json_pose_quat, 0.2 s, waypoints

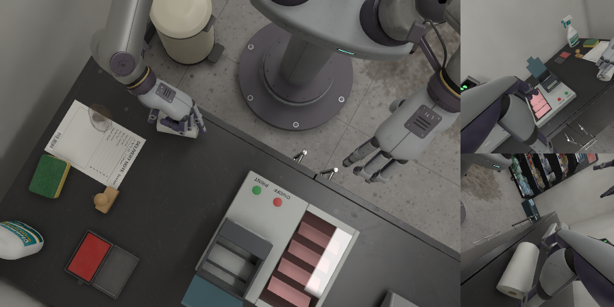R 534 -253 939, 44 10 -89, -11 99 6, 71, tips 17 -12 136, 28 114 137, 5 36 99, -11 31 88. L 448 118 1202, 0 0 -100, -97 24 0, 106, tips 17 12 136, 28 -115 137, 6 -116 138, -18 -116 134. Camera 631 -78 1888, -9 -3 -100, -38 92 0
{"right": {"position": [0.534, -0.253, 0.939], "rotation": [0.229, -0.047, 0.971, 0.041], "gripper": 0.071, "thumb": [0.017, -0.012, 0.136], "index": [0.028, 0.114, 0.137], "middle": [0.005, 0.036, 0.099], "ring": [-0.011, 0.031, 0.088]}, "left": {"position": [0.448, 0.118, 1.202], "rotation": [0.000, -0.616, 0.787, -0.001], "gripper": 0.106, "thumb": [0.017, 0.012, 0.136], "index": [0.028, -0.115, 0.137], "middle": [0.006, -0.116, 0.138], "ring": [-0.018, -0.116, 0.134]}}

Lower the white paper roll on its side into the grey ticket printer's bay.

{"right": {"position": [0.534, -0.253, 0.940], "gripper": 0.066, "thumb": [0.017, -0.005, 0.137], "index": [0.028, 0.111, 0.138]}}
